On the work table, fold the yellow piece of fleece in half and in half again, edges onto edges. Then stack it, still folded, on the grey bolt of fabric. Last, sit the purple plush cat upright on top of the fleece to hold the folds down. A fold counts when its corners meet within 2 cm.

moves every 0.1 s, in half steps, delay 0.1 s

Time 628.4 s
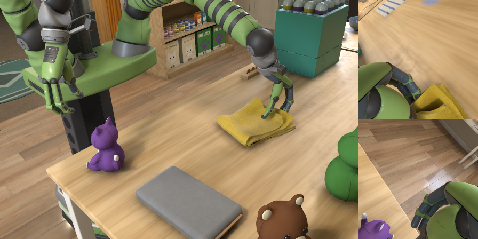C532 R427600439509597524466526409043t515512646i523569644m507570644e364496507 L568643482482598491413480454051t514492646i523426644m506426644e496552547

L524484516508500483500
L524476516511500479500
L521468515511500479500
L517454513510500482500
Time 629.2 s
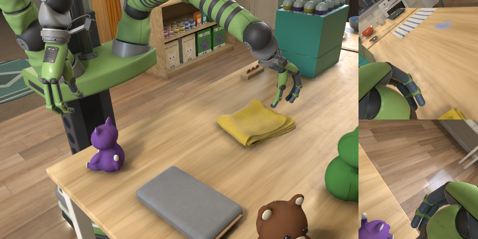C532 R427600439509597524467526409043t515512646i523569644m507570644e364496507 L575631486500600500412499453051t514492646i523426644m506426644e491548546

hold
L499486503
hold
hold
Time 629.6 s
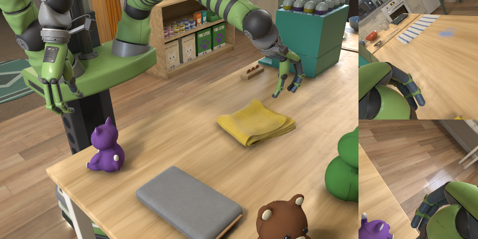C532 R427600439509597524467526409043t515512646i523569644m507570644e364496507 L575625486500600500412500453051t514492646i523426644m506426644e491547547

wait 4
L497500502
hold
hold
L499498503
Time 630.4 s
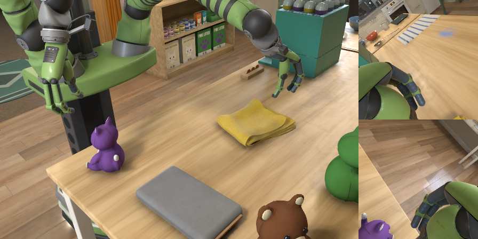C532 R427600439509597524467526409043t515512646i523569644m507570644e364496507 L575626486500600500412500453051t514492646i523426644m506426644e491546547

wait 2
L489504486497494495500t501506499i500494500m500494500
L477510467491490489500t501512498i500489500m500488500
L462520446486484481500t501515497i500486500m500485500
L452524435482480476500
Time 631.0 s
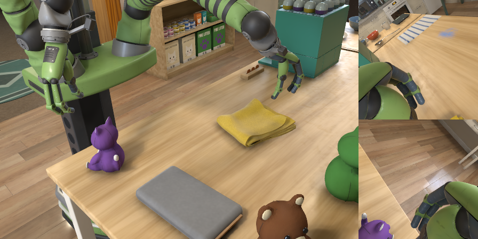C532 R427600439509597524466526409043t515512646i523569644m507570644e364496507 L573627483503600498413502450066t515500645i523418644m506418644e488549544

L449528430481478474500
L448530429481478474500
L451534436483482477500
L454542446487486482500
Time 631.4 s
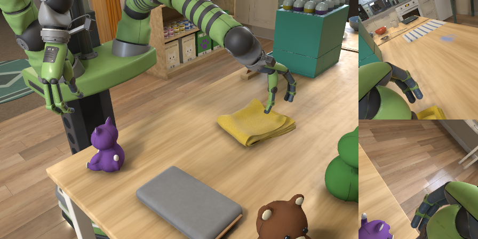C532 R427600439509597524467526409043t515512646i523569644m507570644e364496507 L566631471518598489421508440081t515507643i523411644m506410644e480557538

L459546462491490489500
L468546475
L480534487
hold
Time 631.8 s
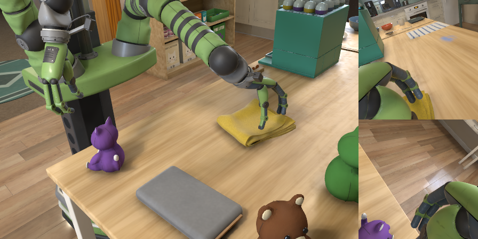C532 R427600439509597524467526409043t515512646i523569644m507570644e364496507 L560638464525596486425510435081t515507643i523411644m506410644e476564535

hold
hold
hold
L500510504
L499524506
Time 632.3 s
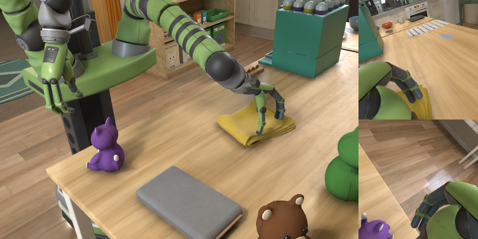C532 R427600439509597524466526409043t515512646i523569644m507570644e364496507 L559640463525596485425510435081t515507643i523411644m506410644e476565535

L499534506
L499536503
L499530503
L499524503
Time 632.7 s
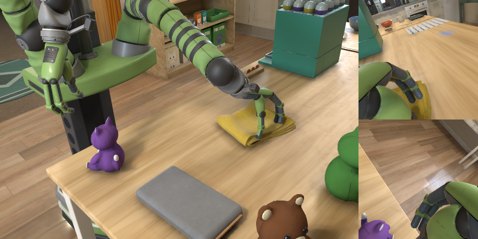C532 R427600439509597524467526409043t515512646i523569644m507570644e364496507 L559645463525596485425510435081t515507643i523411644m506410644e476568534

L499516503
L499512503
Lt499501500
L499508503
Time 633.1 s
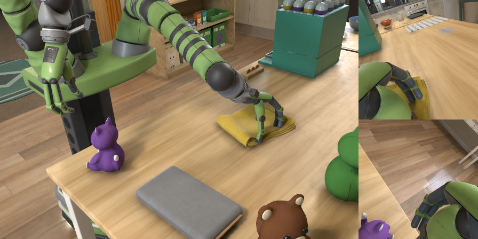C532 R427600439509597524467526409043t515512646i523569644m507570644e364496507 L559648463525596485425510435082t515507643i523411644m506410644e476569534

hold
L499506503
hold
Lm499500501
Lt500507501i500493500m499493501
L502506503t500513498i500488500m499486501
L503506505t500518495i500488500m499482500
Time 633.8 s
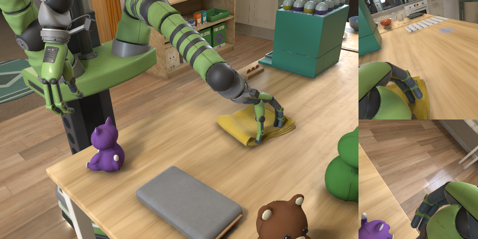C532 R427600439509597524467526409043t515512646i523569644m507570644e364496507 L559648463525596485425510435090t516511645i524405644m506407644e477569534

L507508507m500483499
L508504509t499507496m500486499
L511502510m500491499
L508500509t500497501m500496500
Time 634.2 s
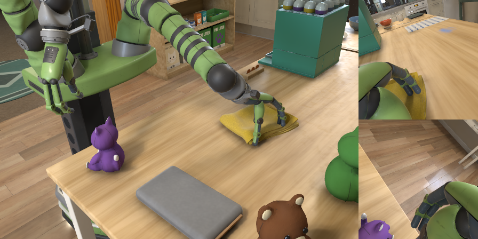C532 R427600439509597524466526409043t515512646i523569644m507570644e364496507 L560648464525596486425510435114t515524641i524398644m506391643e477570534

L507500507t500497501m500499500
L506500506t500496503m500501501
Lt500498501m500502501
Lm500503501
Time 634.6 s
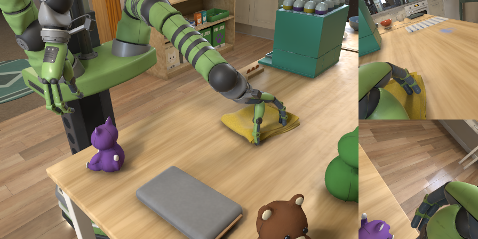C532 R427600439509597524467526409043t515512646i523569644m507570644e364496507 L561648464525596486425510435111t516521643i524398644m506392643e477570534

Lm500504501
Lm500504501
Lm500504501
Lt499500501m500505501
Lm500505501
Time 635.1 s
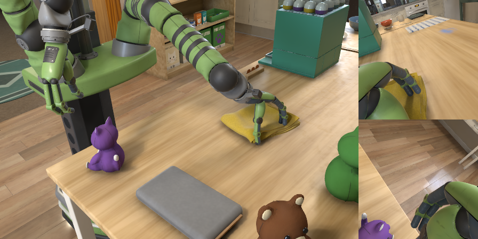C532 R427600439509597524467526409043t515512646i523569644m507570644e364496507 L562648465526596486425511435110t515521643i524398644m506394644e478570534

L499498503t499495500i500501499m500504500
L499484503t500493502i500507499m500508500
L502468503t500490500i500511500m500512500
L511454510t500488500i500513500m500512500
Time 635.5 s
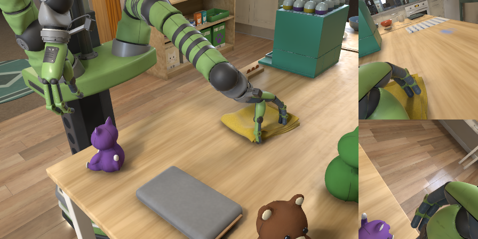C532 R427600439509597524466526409043t515512646i523569644m507570644e364496507 L562647465525596486425510435097t515515644i524404644m506401644e477568534

L522446517501498502500t500488500i500513500m500512500
L532452525501496502500t500494500i500512500m500512500
L535466525502494503500t500497500i500511500m500512500
L524480520t500497498i500505500m500511500
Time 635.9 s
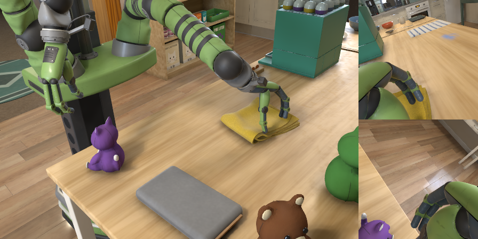C532 R427600439509597524466526409043t515512646i523569644m507570644e364496507 L566639467525596487426510434074t515507646i524420644m506417644e480564536

L515490512t500494499i500503500m500505500
Lt500493501m500503500
Lt500495501
Lt500496500
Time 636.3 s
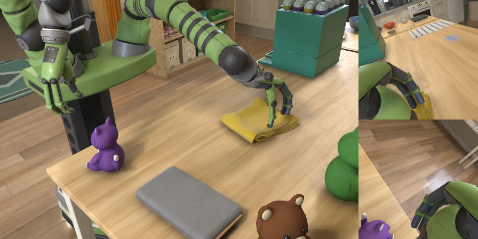C532 R427600439509597524467526409043t515512646i523569644m507570644e364496507 L568638469524596487426510433061t515499645i523423644m506423644e481564537

Lt500496500
L500498507499502503500t500501500i500496500m500495500
L503498517501508506500
L508496528504516514500m500496500
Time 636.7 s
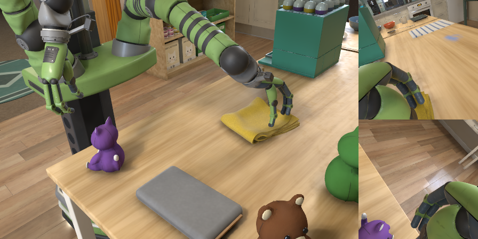C532 R427600439509597524467526409043t515512646i523569644m507570644e364496507 L568638469523597487425509434063t515498645i524420644m506419644e481563537

L513496539506524520500
L515494547509530525500
L516496552508534528500
L517494553509536530500
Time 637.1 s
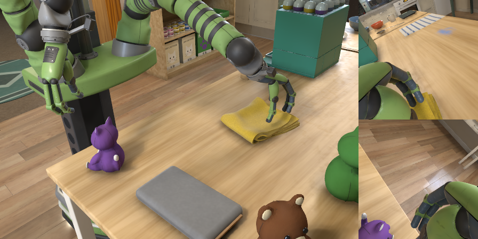C532 R427600439509597524467526409043t515512646i523569644m507570644e364496507 L569638476509599489416502446066t515499645i524419644m506418644e485554541

L516496552509534530500
L514496548509532525500
L511496540507526522500
L508496528505518516500
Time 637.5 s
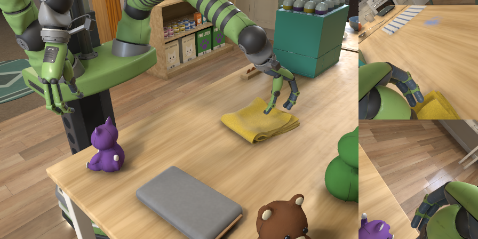C532 R427600439509597524466526409043t515512646i523569644m507570644e364496507 L571638484492600494408491462066t515499645i524419644m506418644e492546547

hold
hold
L500498504
hold
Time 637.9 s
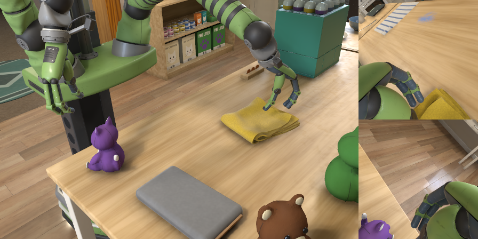C532 R427600439509597524467526409043t515512646i523569644m507570644e364496507 L571638485488599496407487466066t515499645i524419644m506418644e494546549

hold
hold
L505512497501490497500
L511526491501480494500
L511540491501480494500
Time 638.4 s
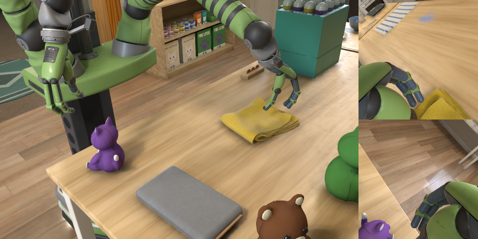C532 R427600440509597524467526409043t515512646i523569644m507570644e364496507 L572639485489599496408488463066t515499645i524419644m506418644e494548548

L506540494
L502534499
L499528503500498500500
L499522503
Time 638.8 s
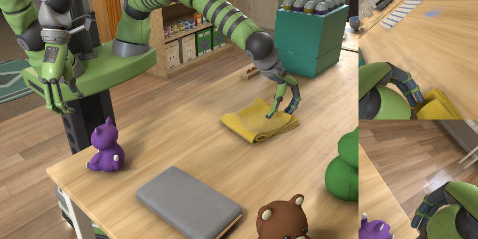C532 R427600439509597524467526409043t515512646i523569644m507570644e364496507 L573645484491599496410490457066t515499645i524419644m506418644e495555546

L499516503
L499510503
Lt500501500i499499500
hold
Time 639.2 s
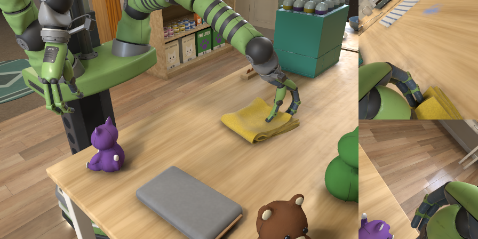C532 R427600439509597524467526409043t515512646i523569644m507570644e364496507 L573647484491599496411490456066t515500645i523419644m506419643e495556545

hold
L502504503t500495500i500505500m500505500
L504504507499500503500t500489501i500511500m500511500
L507504507498500504500t500488501i500512500m500512500
L507502507t500488501i500512500m500512500
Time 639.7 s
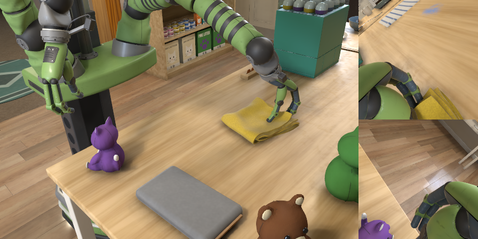C532 R427600439509597524467526409043t515512646i523569644m507570644e364496507 L574647484490599495411489457051t515493646i523428644m506428644e496556546

L507502507498500504500t500495501i500503500m500501500
L506502506499500506500t501483502i499510498m500505499
L507502507499500506500t502471501i498517495m500508497
L509504506497500507500t502466500i498518494m500510497
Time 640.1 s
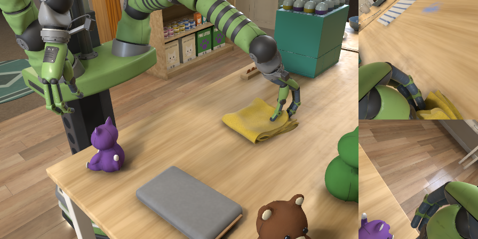C532 R427600439509597524467526409043t515512646i523569644m507570644e364496507 L574647484488599494411487457036t514485647i522436643m506433643e497556546

L510504508t502470498i499514495m500510497
L511504510496500505500t501479498i500509498m500508499
L511504510499500506500t501489499i500505500m500505501
L510504508497500507500t500494499i500503501
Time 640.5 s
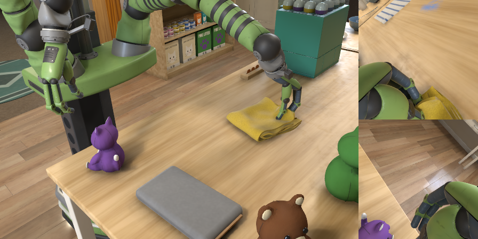C532 R427600439509597524467526409043t515512646i523569644m507570644e364496507 L576647485485599492411483457010t515469647i522447640m506443641e500556548

L508504509t500497500i500502501m500503501
L507504507498500504500t500498500i500501502
L504504507498500504500t500498500i500500501m500502501
Lt500499500i501499501m500501501
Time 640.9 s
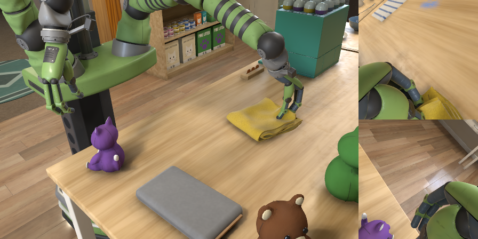C532 R427600439509597524467526409043t515512646i523569644m507570644e364496507 L577647486482598491412480457012t515473647i522448642m506445642e502557549

hold
Lt500499500i501498501
hold
hold
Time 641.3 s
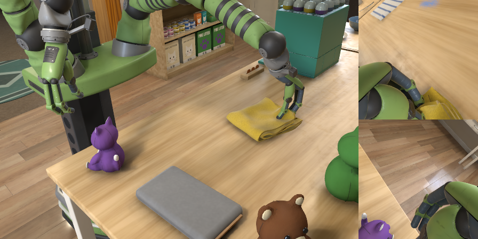C532 R427600439509597524467526409043t515512646i523569644m507570644e364496507 L577647486482598491412479457013t515474647i523447643m506446643e503557549

hold
Lt499499500
L497492502m500499501
L494474501
L486452497502500496500
L479430492505498492500
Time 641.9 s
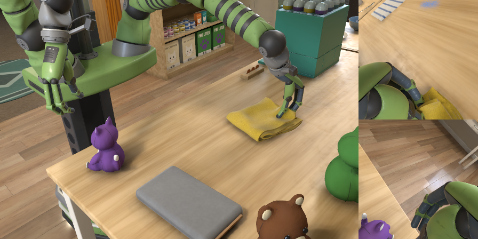C532 R427600439509597524466526409043t515512646i523569644m507570644e364496507 L577644486482598491412480457014t515474647i523446643m506445644e502555550

L467420485508496486500
L461422482509494480500
L463438483509494480500
L475460490
